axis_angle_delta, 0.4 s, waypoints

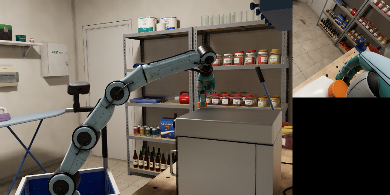R 291 688 299, 1 1 -100, -91 42 0, 38, tips 18 29 147, 29 84 149, 7 85 149, -12 51 67, -26 49 60. Camera 1584 50 470, -96 26 -10, 26 97 -3

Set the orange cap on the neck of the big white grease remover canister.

position: 0.0 0.0 -0.2; rotation: -0.02 0.02 1.00 13.8; gripper: 2.3; thumb: 0.3 3.7 -1.3; index: -0.3 -1.9 -0.5; middle: 0.0 -1.9 -0.6; ring: 0.0 0.0 0.0; little: 0.0 0.0 0.0
